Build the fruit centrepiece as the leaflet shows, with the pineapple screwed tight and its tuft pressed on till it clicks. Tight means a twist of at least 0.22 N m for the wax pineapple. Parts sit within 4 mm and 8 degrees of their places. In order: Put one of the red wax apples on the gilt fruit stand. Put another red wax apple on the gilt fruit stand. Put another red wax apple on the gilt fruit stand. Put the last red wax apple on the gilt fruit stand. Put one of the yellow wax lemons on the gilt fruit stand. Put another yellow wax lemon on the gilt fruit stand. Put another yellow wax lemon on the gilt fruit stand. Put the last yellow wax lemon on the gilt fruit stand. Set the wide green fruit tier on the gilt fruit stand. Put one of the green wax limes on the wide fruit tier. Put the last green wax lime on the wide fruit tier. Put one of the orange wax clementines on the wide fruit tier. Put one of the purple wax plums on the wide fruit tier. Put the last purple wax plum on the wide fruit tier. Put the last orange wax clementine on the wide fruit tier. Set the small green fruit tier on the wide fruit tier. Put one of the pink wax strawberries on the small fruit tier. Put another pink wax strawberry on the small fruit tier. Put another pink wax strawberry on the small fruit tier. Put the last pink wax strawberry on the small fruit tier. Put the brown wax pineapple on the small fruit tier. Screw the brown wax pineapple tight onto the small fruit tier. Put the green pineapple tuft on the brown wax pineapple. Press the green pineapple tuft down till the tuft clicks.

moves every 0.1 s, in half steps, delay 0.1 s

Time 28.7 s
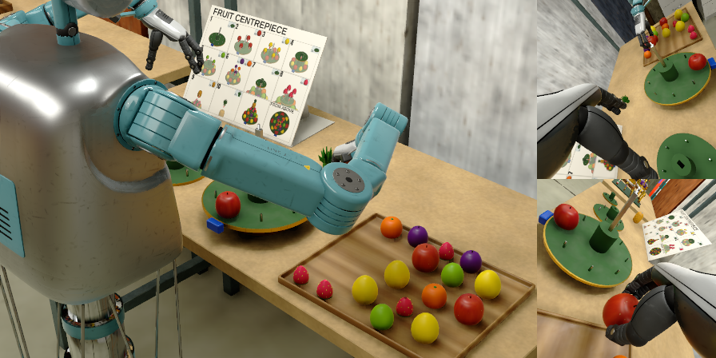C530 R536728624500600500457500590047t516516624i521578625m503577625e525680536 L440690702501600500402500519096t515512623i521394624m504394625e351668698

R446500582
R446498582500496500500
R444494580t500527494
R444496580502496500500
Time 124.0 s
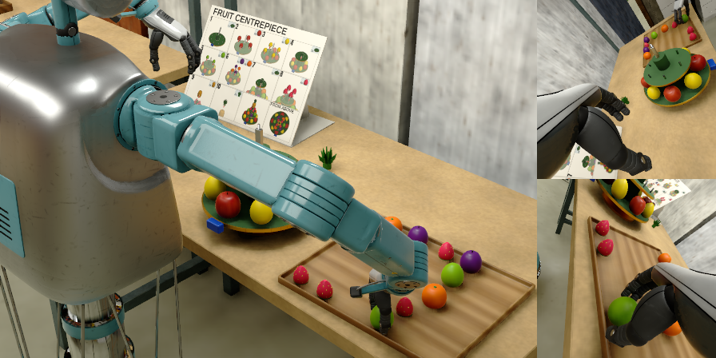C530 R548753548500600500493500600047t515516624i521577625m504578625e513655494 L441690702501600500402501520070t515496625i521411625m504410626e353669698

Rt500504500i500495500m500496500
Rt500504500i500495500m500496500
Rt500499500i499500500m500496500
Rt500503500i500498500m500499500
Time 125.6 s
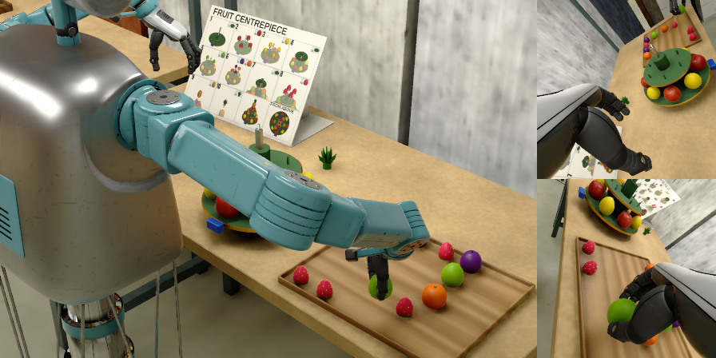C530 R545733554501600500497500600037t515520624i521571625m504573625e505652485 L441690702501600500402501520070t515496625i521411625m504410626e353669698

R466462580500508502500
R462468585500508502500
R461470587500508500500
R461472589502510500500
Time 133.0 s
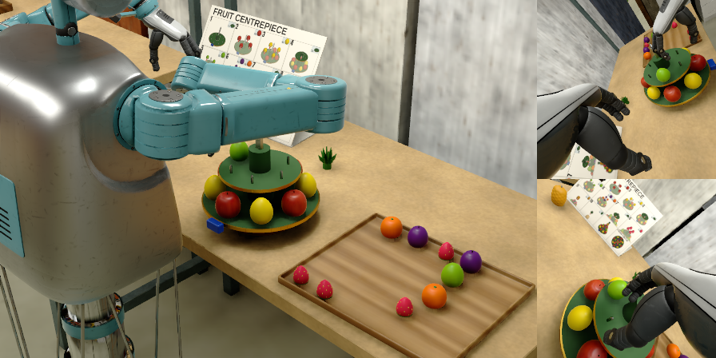C530 R471711641500600501556499583060t515509625i521584626m504584625e520660583 L441690702501600500402501520070t515496625i521411625m504410626e353669698

R565512433498530500500e531506434
R571514439498530500500e531506430
R576516449498530500500e528504426
R581518458498530500500e524502426
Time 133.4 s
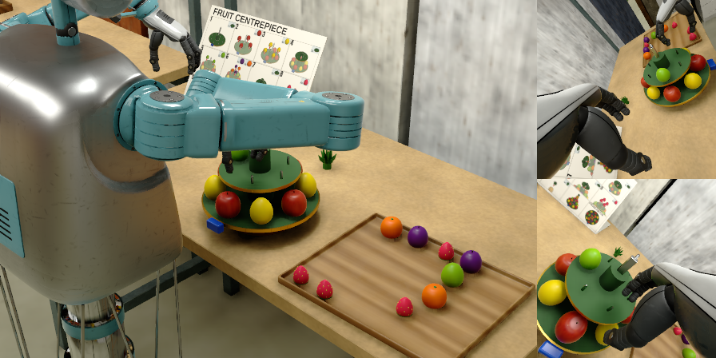C530 R487714626500600500574500567060t515509625i521584626m504584625e528662566 L441690702501600500402501520070t515496625i521411625m504410626e353669698

R587520466500528500500e520500425
R588524470500528500500e515500429
R592522475500530498500
R592522477498530498500
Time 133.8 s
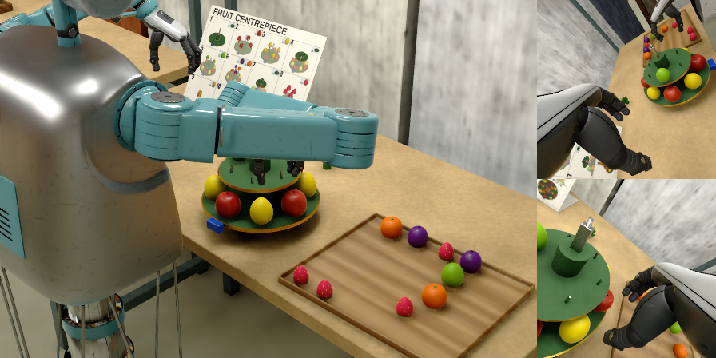C530 R503718620500600500585500552060t515509625i521584626m504584625e531662554 L441690702501600500402501520070t515496625i521411625m504410626e353669698

R590520477500530500500
R588516474500528500500
R587518468500528498500e499494454
R587520464500530498500e499492458
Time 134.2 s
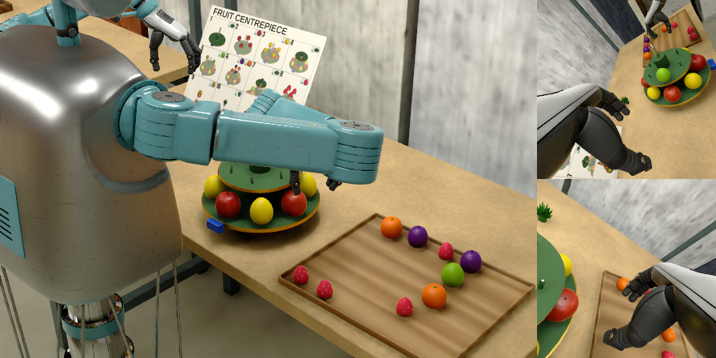C530 R522722614500600500595501533060t515509625i521584626m504584625e531662542 L441690702501600500402501520070t515496625i521411625m504410626e353669698

R585516462500530500500
R585514460500530500500
R583512458500530498500
R581512456500528498500
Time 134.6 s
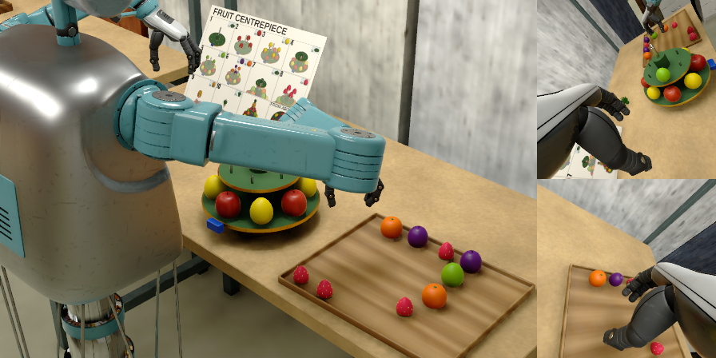C530 R542726604500600500600500508060t515509625i521584626m504584625e530661532 L441690702501600500402501520070t515496625i521411625m504410626e353669698

R583512456500528500500
R585512456500528500500e497492480
R585514456500520500500
R583516456
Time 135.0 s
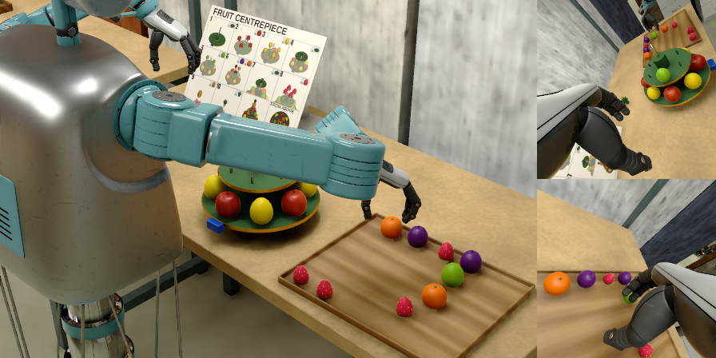C530 R560728595499600500599501490060t515509625i521584626m504584625e530660527 L441690702501600500402501520070t515496625i521411625m504410626e353669698

R584516454500502498500
R585516456
R583518460
R575526463
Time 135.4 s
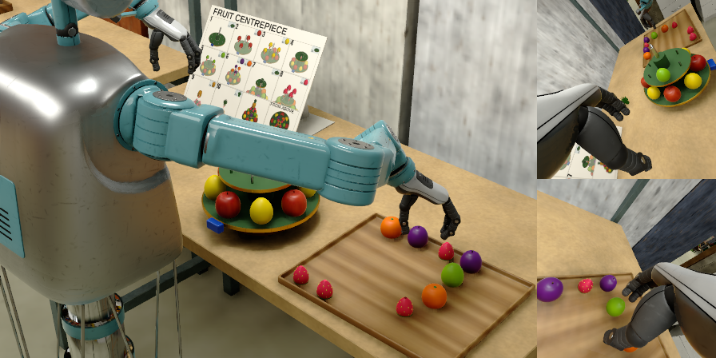C530 R578732586500600499599500489060t515509625i521584626m504584625e529660523 L441690702501600500402501520070t515496625i521411625m504410626e353669698

R560546470
R544566479e502518522
R523572490
R508566499
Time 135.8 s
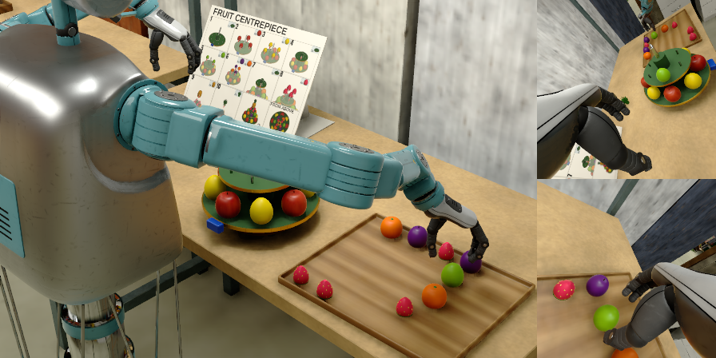C530 R588744581500600500599500489060t515509625i521584626m504584625e529664526 L441690702501600500402501520070t515496625i521411625m504410626e353669698

R498556500
R498544500
R498524500
hold
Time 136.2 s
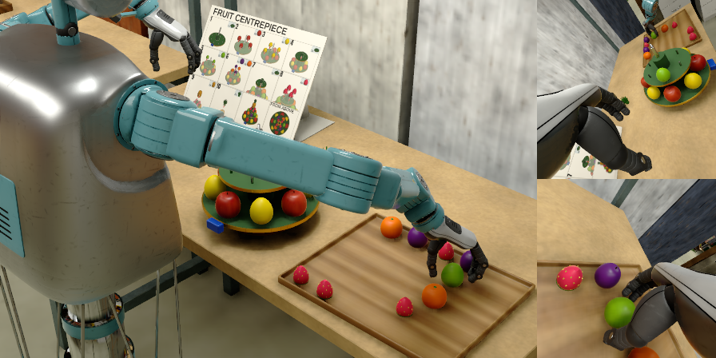C530 R588753580500600499599500489060t515509625i521584626m504584625e529668529 L441690702501600500402501520070t515496625i521411625m504410626e353669698

hold
R500500500
Rt500503500i500498500m500497500
Rt500505500i500496500m500495500
Rt500505500i500496500
Rt500504500i500495500m500495500
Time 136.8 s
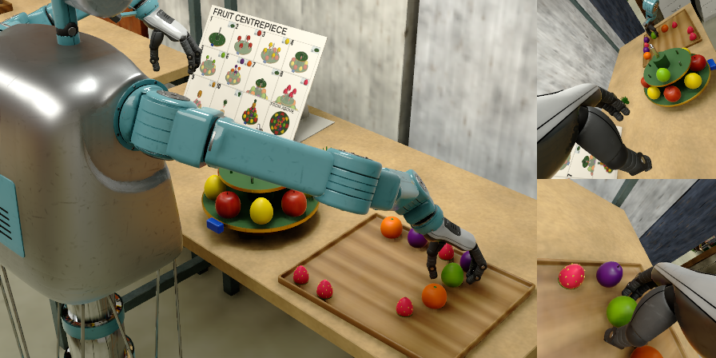C530 R588753581500600500599500489052t515513625i521581626m504580625e529668530 L441690702501600500402501520070t515496625i521411625m504410626e353669698

Rt500504500i500495500m500495500
Rt500504500i500495500m500495500
Rt500504500i500494500m500495500
Rt500504500i500494500m500495500
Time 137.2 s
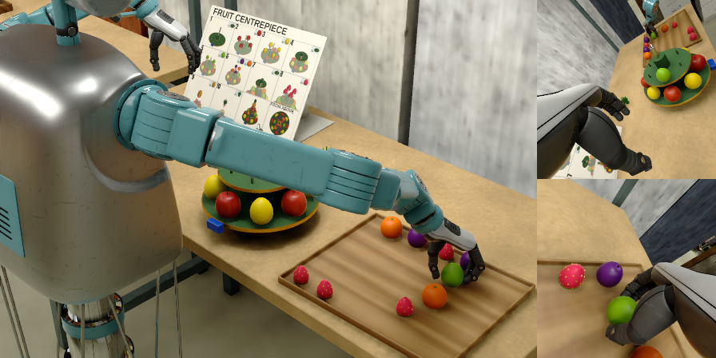C530 R588753581500600500599500489044t515517625i521576626m505575625e529668530 L441690702501600500402501520070t515496625i521411625m504410626e353669698

Rt500504500i500494500m500495500
Rt500501500i500498500m499500500
Rt500508499i500495499m500499500
Rt501516497i499491498m500497499
Rt501521495i499487497m500494498
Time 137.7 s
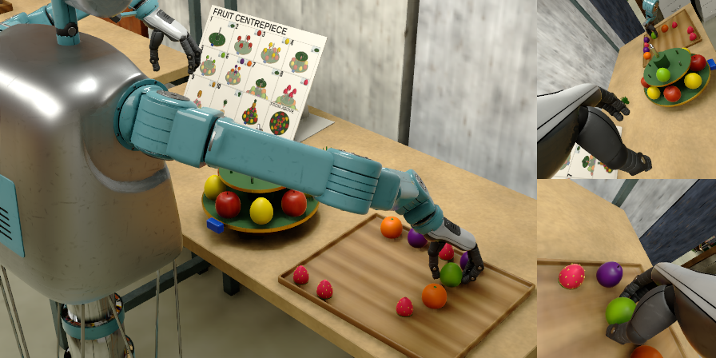C530 R588753581500600500599500489040t515517625i521573626m504572625e529668530 L441690702501600500402501520070t515496625i521411625m504410626e353669698

hold
Rt502521495i500485496m500492498
hold
hold
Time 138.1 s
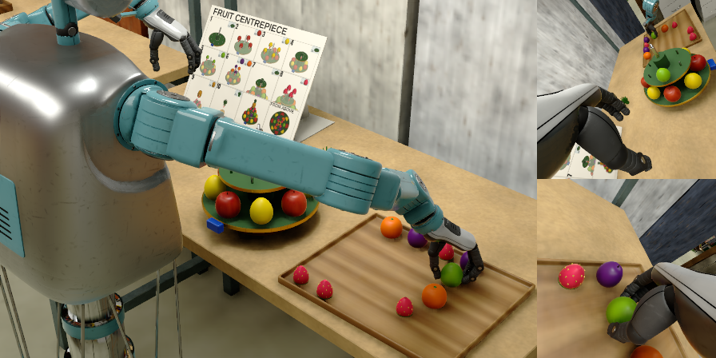C530 R588753581500600500599500489038t515520624i521572626m504572625e529668530 L441690702501600500402501520070t515496625i521411625m504410626e353669698

R502484500
R502464500
R500444500
R496434502
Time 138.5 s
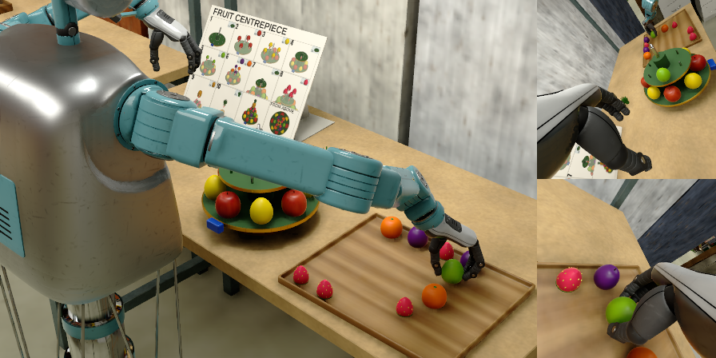C530 R588750581500600500599500489037t515519624i522572625m504571625e529667528 L441690702501600500402501520070t515496625i521411625m504410626e353669698

R485426509500494500500
R471424518500488502500
R449434532500484502500e499470480
R433450543500484500500
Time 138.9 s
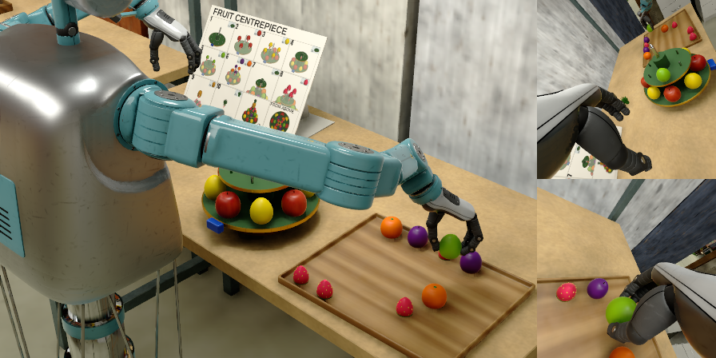C530 R585735583500600500600500493037t515519624i522572625m504571625e528661522 L441690702501600500402501520070t515496625i521411625m504410626e353669698

R424462549500484500500
R422468550500484502500
R422468552500482502500
R422468552500482500500
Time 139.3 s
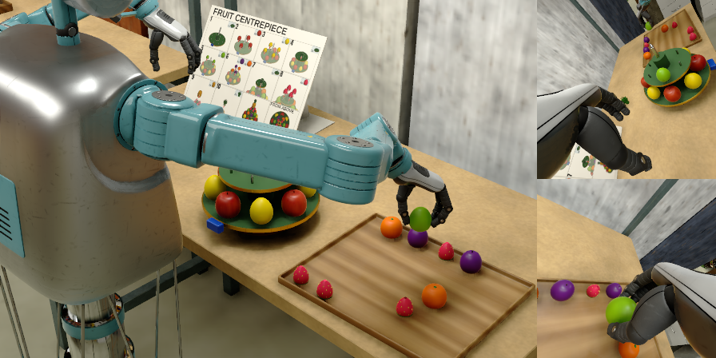C530 R570726592500600500600500505037t515519624i522572625m504571625e528658521 L441690702501600500402501520070t515496625i521411625m504410626e353669698

R424468553500484500500e508492527
R426470553500484502500e510490533
R424472555500482502500
R420476554500482502500
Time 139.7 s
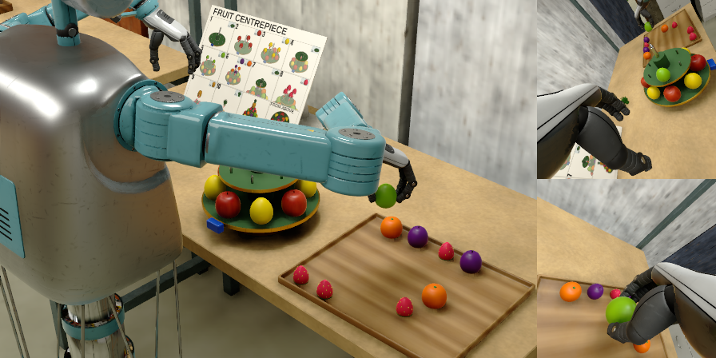C530 R554719604500600500598500517037t515519624i522572625m504571625e530657527 L441690702501600500402501520070t515496625i521411625m504410626e353669698

R416482552500484500500
R416488552500484500500
R416492554500484502500e503502564
R418494554498482502500e501500570
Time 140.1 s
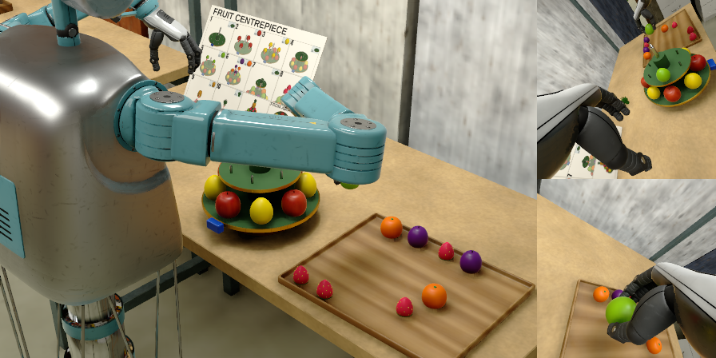C530 R536715615501600500596499530037t515519624i522572625m504571625e532658537 L441690702501600500402501520070t515496625i521411625m504410626e353669698

R420496554500482500500e497502572
R420496552500484500500
R422496550500484500500
R426498549500484502500
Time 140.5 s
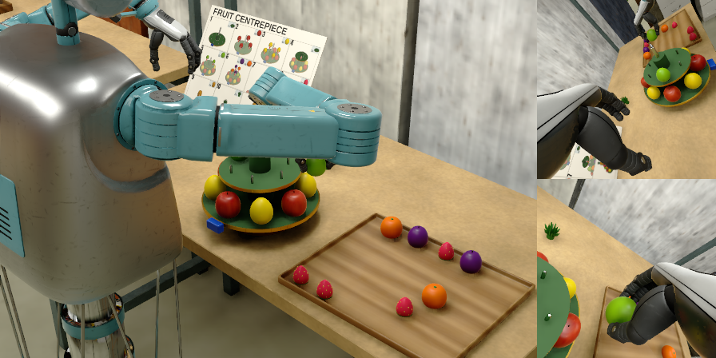C530 R519714627500600500591500541037t515519624i522572625m504571625e531658552 L441690702501600500402501520070t515496625i521411625m504410626e353669698

R435504543
R445510534e484508559
R464518521
R483524511
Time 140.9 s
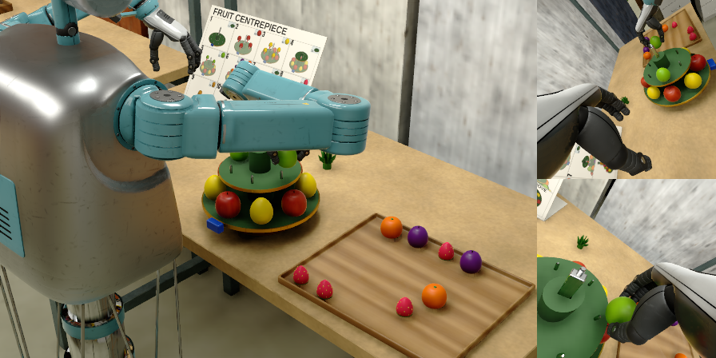C530 R505715636500600500588501547037t515519624i522572625m504571625e528660566 L441690702501600500402501520070t515496625i521411625m504410626e353669698

R494518504
hold
R500500500
hold
hold
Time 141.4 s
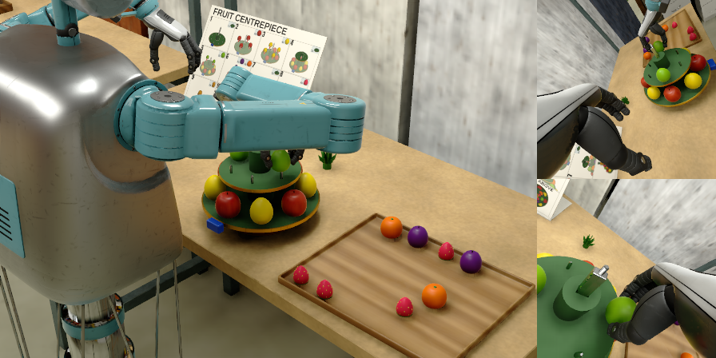C530 R503718637500600500588501547037t515519624i522572625m504571625e527662568 L441690702501600500402501520070t515496625i521411625m504410626e353669698

R502502500
R504504502
R504506500
R502508500
R500512500
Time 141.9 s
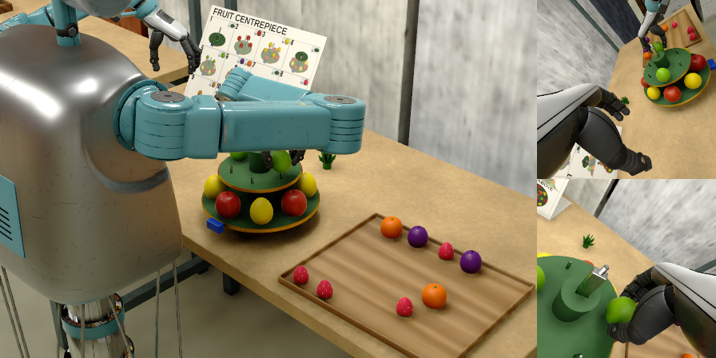C530 R503719637500600500588501547037t515519624i522572625m504571625e527663568 L441690702501600500402501520070t515496625i521411625m504410626e353669698

R500516500
R500518500
R500516500
R500516500
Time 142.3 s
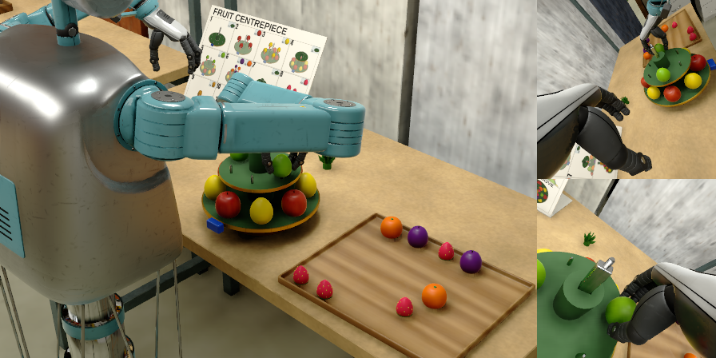C530 R503722637499600500588501547037t515519624i522572625m504571625e527664568 L441690702501600500402501520070t515496625i521411625m504410626e353669698

R500516500
hold
R500504500
hold
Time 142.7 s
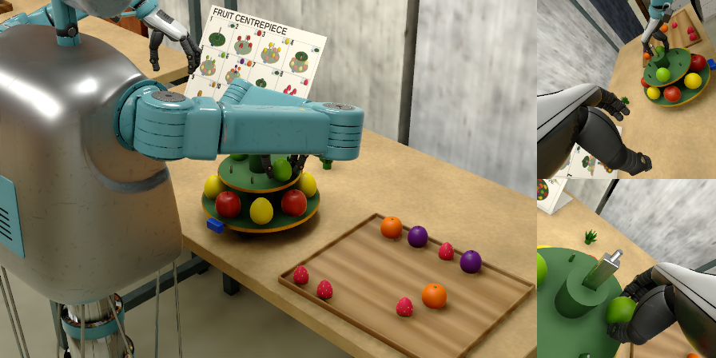C530 R503724637500600500588500547037t515519624i522572625m504571625e527666568 L441690702501600500402501520070t515496625i521411625m504410626e353669698

hold
Rt502516497i499489498m501495498
Rt501505499i499496499m500498499
Rt500499500i500501500m500501500
Rt500499500i500501500
Rt500499500i500502500m500502500
Rt500498500i500502500m500503500
Rt500495500i500507500m500508500
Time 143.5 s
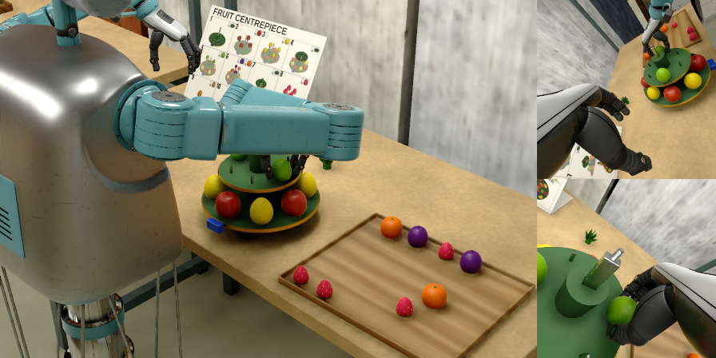C530 R504725637500600500588501547041t515517624i522574625m504572625e527666568 L441690702501600500402501520070t515496625i521411625m504410626e353669698

R500500500t500492500i500509500m500510500
Rt500495500
hold
hold
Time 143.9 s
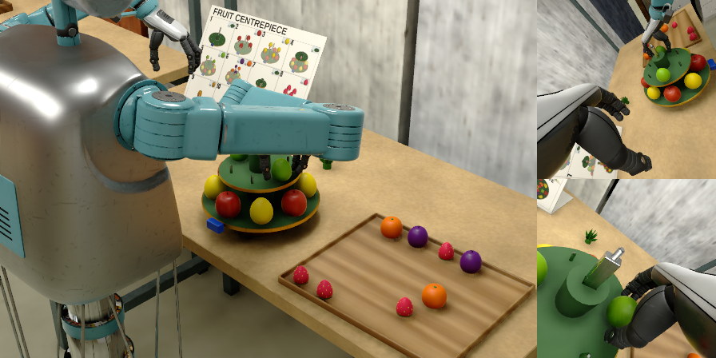C530 R504725637500600500588501547057t515510624i521582625m504582625e526666568 L441690702501600500402501520070t515496625i521411625m504410626e353669698

hold
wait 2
R500480500t500498500i500502500m500502500
R502458500500498498500
R512444495e511464489
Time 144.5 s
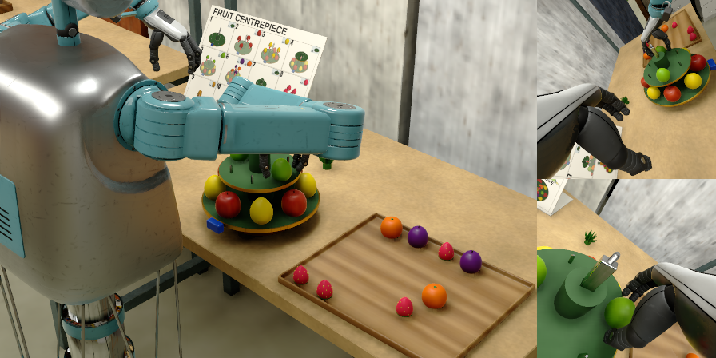C530 R504722638500600500588500548060t515509624i522584625m504584625e527665568 L441690702501600500402501520070t515496625i521411625m504410626e353669698

R529446490500496500500
R552460480500488502500
R572482471500478500500
R585504468500472500500
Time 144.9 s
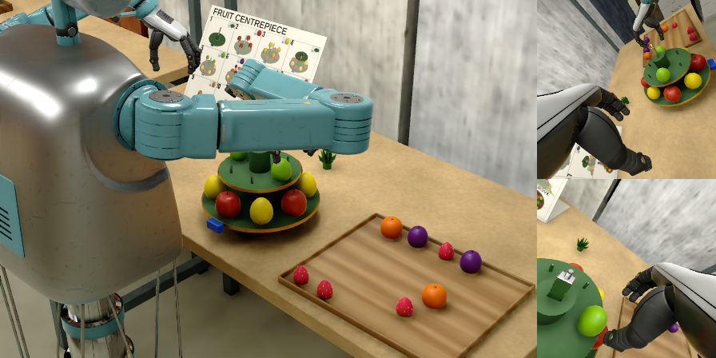C530 R514712634500600500583500555062t515508624i522585625m504585625e531658556 L441690702501600500402501520070t515496625i521411625m504410626e353669698

R587518468500472500500
R588528474500474500500e504494420
R588534482500474500500
R587538486500472500500
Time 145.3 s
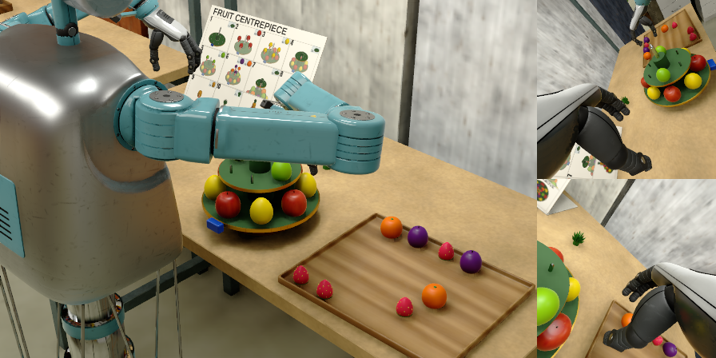C530 R530717628500600500572500569062t515508624i522585625m504585625e532657543 L441690702501600500402501520070t515496625i521411625m504410626e353669698

R585542490500472500500
R583542490502472500500
R581542490502472500500
R577548492502474498500
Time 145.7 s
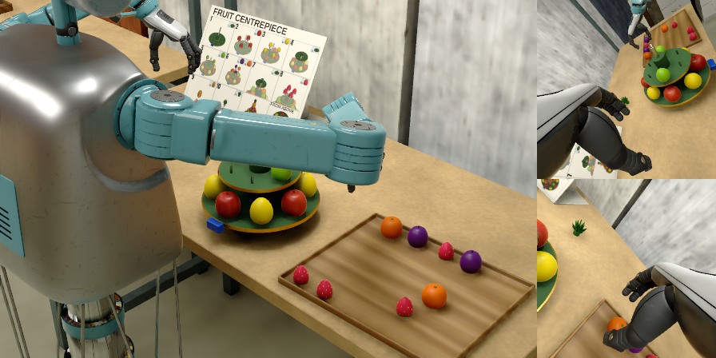C530 R550726626499600500554501584062t515508624i522585625m504585625e531659535 L441690702501600500402501520070t515496625i521411625m504410626e353669698

R571558493500474498500
R556570496500474498500
R540576499500478498500
R522576498500486498500e496530530
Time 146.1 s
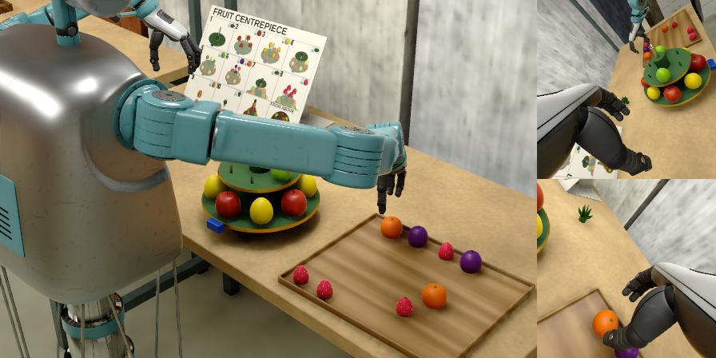C530 R561738625500600500540500592062t515508624i522585625m504585625e531662538 L441690702501600500402501520070t515496625i521411625m504410626e353669698

R508568499e494528526
R502556500e495526520
R500544500
R500524500500500500500
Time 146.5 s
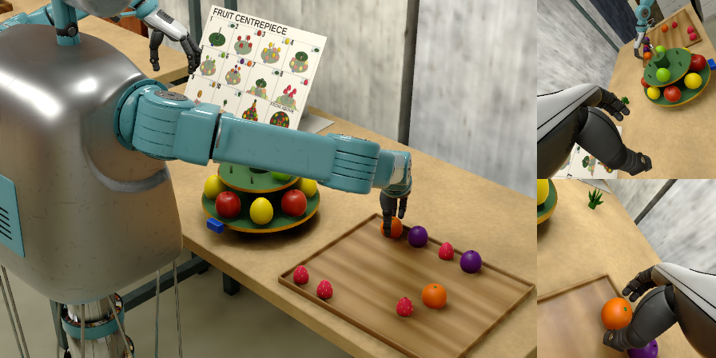C530 R563752624500600500536500593062t515508624i522585625m504585625e530668544 L441690702501600500402501520070t515496625i521411625m504410626e353669698

hold
R500502500
Rm500501501
hold
Rt500504500i500497500m500498501
Rt500506500i500495500m500495500
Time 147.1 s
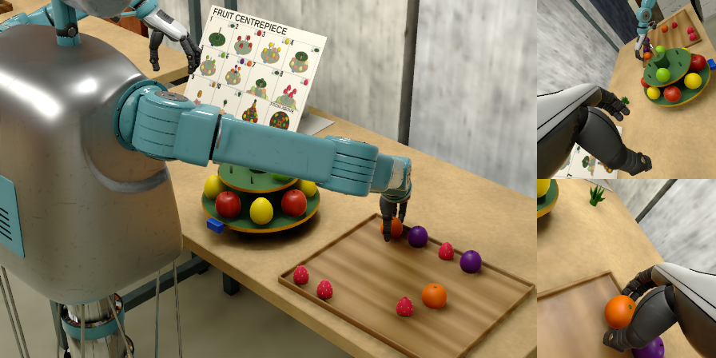C530 R563753625501600500536500593061t515508624i522585625m504584625e530670545 L441690702501600500402501520070t515496625i521411625m504410626e353669698

hold
Rt500505500i500495500m500495500
Rt500504500i500495500m500495500
Rt500504500i500495500m500495500
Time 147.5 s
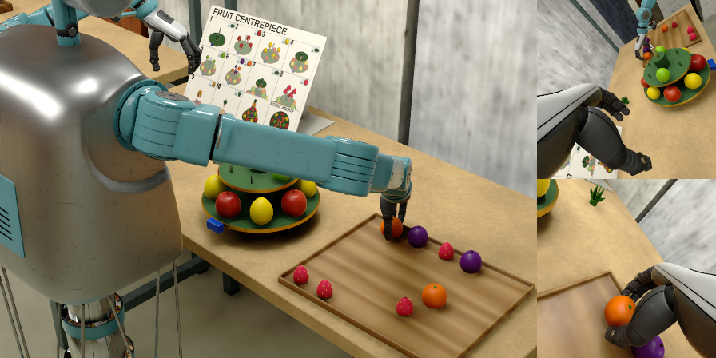C530 R563754625501600500536500593050t515514624i521579625m504579625e530670545 L441690702501600500402501520070t515496625i521411625m504410626e353669698

Rt500504500i500495500m500495500
Rt500504500i500495500m500495500
Rt500499500i499500500m500495500
Rt500501500i500499500m501500500
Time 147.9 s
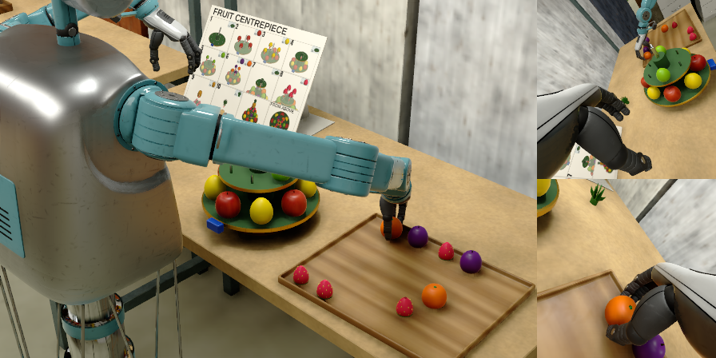C530 R563754624500600500536500593043t515516625i521575626m504573625e530670545 L441690702501600500402501520070t515496625i521411625m504410626e353669698

Rt501509499i499495499m500499499
Rt501518497i500489498m500497499
Rt501521496i499487497m500494498
R500496500
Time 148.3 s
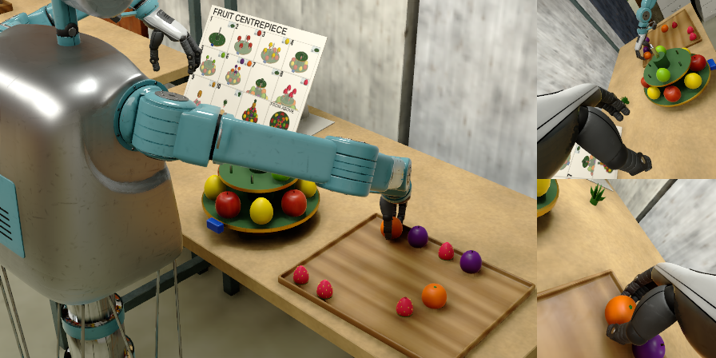C530 R563754624500600500536500593041t515518624i521575625m504574625e530670545 L441690702501600500402501520070t515496625i521411625m504410626e353669698

R500484500t502520496i499485497m500492498
R500468500
R500448498
R498434500500498500500
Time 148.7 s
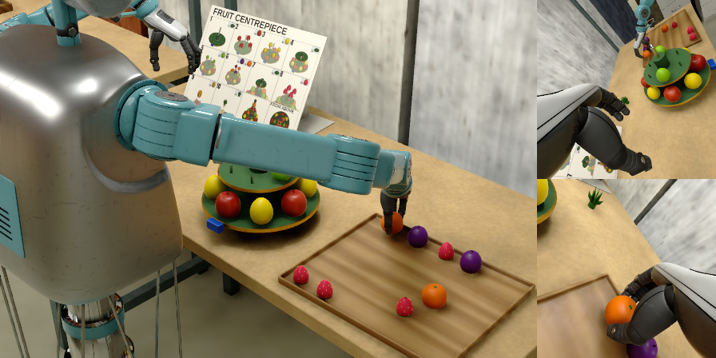C530 R563749624500600500536500593040t515518624i521574625m504573625e530668543 L441690702501600500402501520070t515496625i521411625m504410626e353669698

R494422504500488500500
R483416511500476500500
R464420519500468502500e504466494
R448430528500466502500
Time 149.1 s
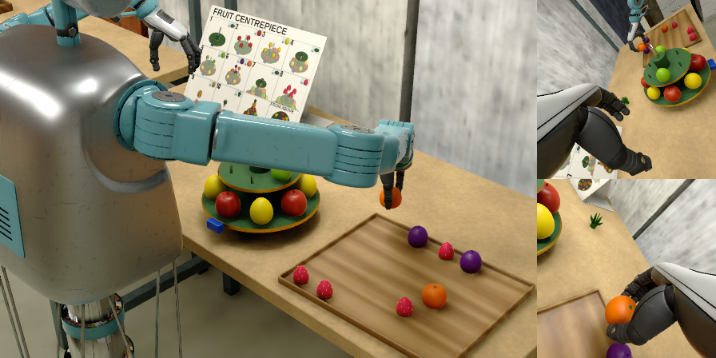C530 R559731626501600500522500597040t515518624i521574625m503573625e531660539 L441690702501600500402501520070t515496625i521411625m504410626e353669698

R433444535500464500500
R427454539500464500500
R425458539500466502500
R425458539500466502500
